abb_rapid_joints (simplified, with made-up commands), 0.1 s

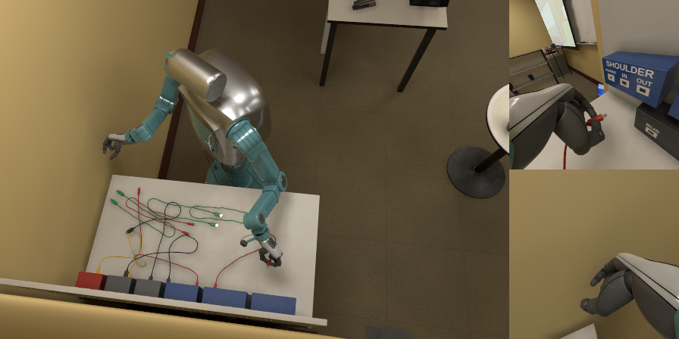R joints 22 13 -32 119 -36 -95 120, 527 -206 190, 80 14 -58, 18 -98 0, 17, tips 15 24 125, 15 70 125, 7 43 74. L joints -7 22 48 125 -8 -98 84, 255 636 158, 43 25 -87, 47 -88 -2, 0, tips 18 -36 107, 19 -56 109, 6 -46 62. Torso joints 381. Base. Camera 395 836 1781, -20 -32 -92, -79 61 -4
T_ROB_R: MoveAbsJ [21.5,12.6,-32.4,118.8,-35.7,-94.8,120.0], v10, fine, tool0;
T_ROB_R: g_MoveTo 17.0;
T_ROB_R: Set_thumb [14.6,24.4,124.5];
T_ROB_R: Set_index [15.4,69.6,125.3];
T_ROB_R: Set_middle [6.5,43.3,73.8];
T_ROB_L: MoveAbsJ [-7.4,21.9,48.2,125.2,-8.1,-98.2,84.2], v10, fine, tool0;
T_ROB_L: g_MoveTo 0.0;
T_ROB_L: Set_thumb [17.6,-35.9,106.6];
T_ROB_L: Set_index [18.6,-56.4,108.9];
T_ROB_L: Set_middle [6.4,-45.6,62.4];
Set_torso [381.0];
Set_base [0.0,0.0,0.0];

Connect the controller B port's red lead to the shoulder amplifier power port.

T_ROB_R: MoveAbsJ [21.6,12.6,-32.4,118.7,-35.7,-94.9,120.0], v10, fine, tool0;
T_ROB_R: g_MoveTo 17.1;
T_ROB_R: Set_thumb [14.8,24.4,124.6];
T_ROB_R: Set_index [15.4,69.3,125.3];
T_ROB_R: Set_middle [6.5,43.3,73.5];
T_ROB_L: MoveAbsJ [-3.7,27.2,51.5,113.8,-10.3,-97.8,86.5], v500, fine, tool0;
T_ROB_L: Set_thumb [19.8,-55.5,94.4];
T_ROB_L: Set_index [22.5,-37.2,95.4];
T_ROB_L: Set_middle [6.4,-45.5,61.8];
Set_base [-0.1,0.1,0.0];
